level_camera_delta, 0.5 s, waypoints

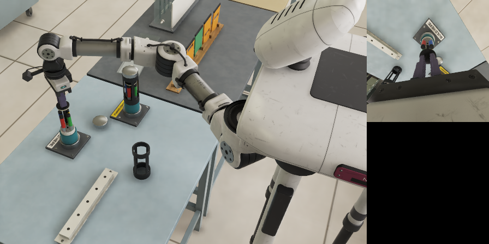R -361 989 1030, 0 100 0, -56 0 83, 13. Base. Camera 1205, 3 72 69, 100 -5 0

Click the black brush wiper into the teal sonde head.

R500505499500500500487 B500500500
